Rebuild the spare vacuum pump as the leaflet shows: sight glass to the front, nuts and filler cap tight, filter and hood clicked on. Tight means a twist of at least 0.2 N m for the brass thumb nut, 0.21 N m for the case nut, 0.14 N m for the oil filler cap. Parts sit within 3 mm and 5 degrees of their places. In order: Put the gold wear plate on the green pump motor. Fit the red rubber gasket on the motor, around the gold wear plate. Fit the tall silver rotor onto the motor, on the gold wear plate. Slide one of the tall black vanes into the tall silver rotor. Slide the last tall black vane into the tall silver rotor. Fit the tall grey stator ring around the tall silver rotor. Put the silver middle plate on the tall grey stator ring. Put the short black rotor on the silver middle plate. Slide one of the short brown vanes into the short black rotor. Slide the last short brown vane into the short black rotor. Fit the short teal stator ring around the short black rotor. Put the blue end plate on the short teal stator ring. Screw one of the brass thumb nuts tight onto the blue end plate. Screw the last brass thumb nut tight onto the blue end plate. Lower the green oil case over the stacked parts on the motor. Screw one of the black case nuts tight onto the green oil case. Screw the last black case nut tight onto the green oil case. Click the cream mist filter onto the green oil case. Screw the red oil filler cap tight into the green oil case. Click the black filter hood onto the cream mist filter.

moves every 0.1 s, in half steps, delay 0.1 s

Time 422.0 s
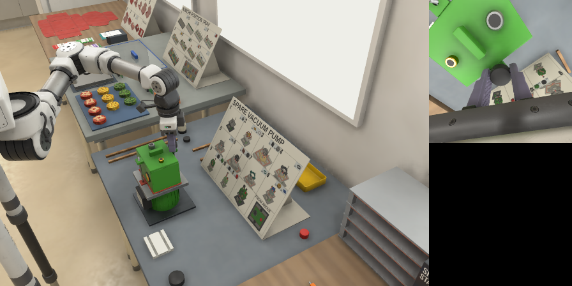C537 R461686489500600500506500600029e383628534

R497500500500598500500
R497500500500598500500
R497500500500600500500
R497500500502600499500
R498500501502600499500
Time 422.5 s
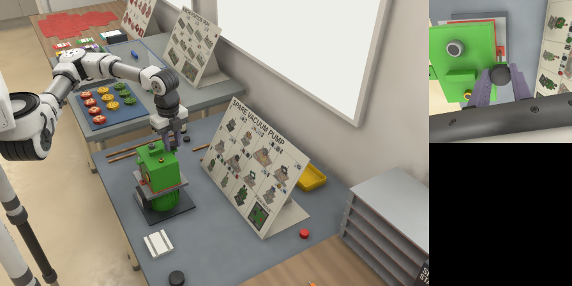C537 R461686489500600500584500555029e383634535

R500500500500600500500
R500500500500598500500
R499500498502598499500
R497500500502600499500
R498500501500600500500
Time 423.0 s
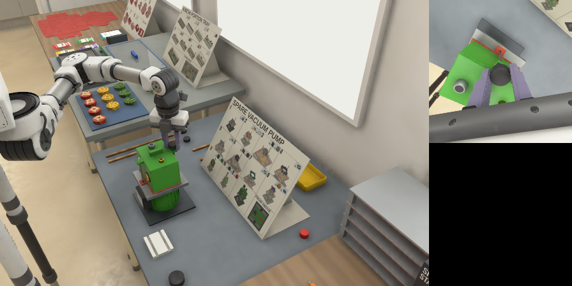C537 R461686489500600500594500466029e384637535

R498500501500600500500
R500500500500600500500
R499500498500598500500
R499500498500598500500e503518500
R499500498500600500500
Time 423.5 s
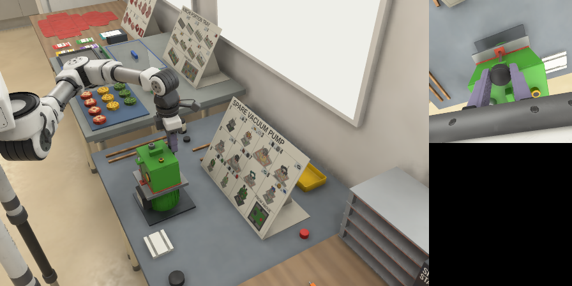C537 R461686489501600500529500404029e384641535

R498500501502594499500
R498500501502558499500
R500500500500520500500
hold
hold
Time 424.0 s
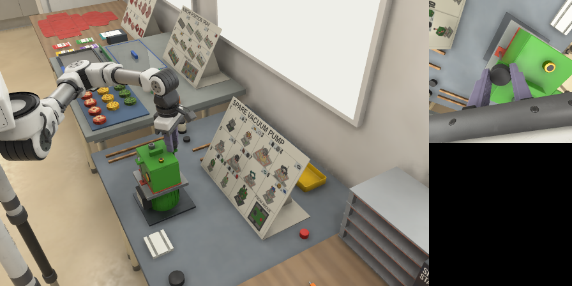C537 R461686489501600499466500406029e385644535

R500500500501500502515
R498500501501500502509
hold
hold
hold
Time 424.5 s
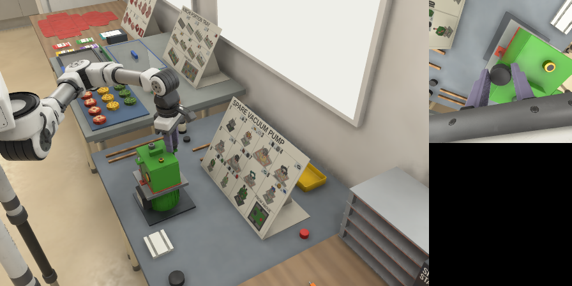C537 R461686489500600500466500406040e385643535

hold
hold
hold
R502500499500456500500
R502500499499412498500
R500500500499394498500
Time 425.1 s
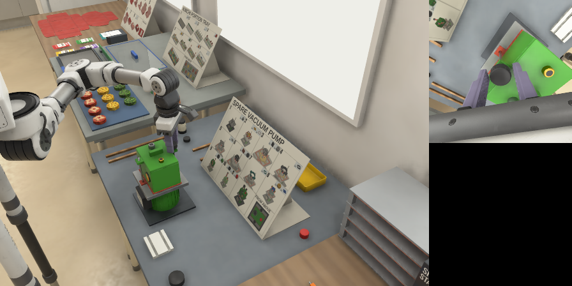C537 R461686489500600500488500401038e385643535

R499500498500394500500e498492501
R499500498500394500500
R500500500498394501500
R500500500498394501500
R500498500500394500500
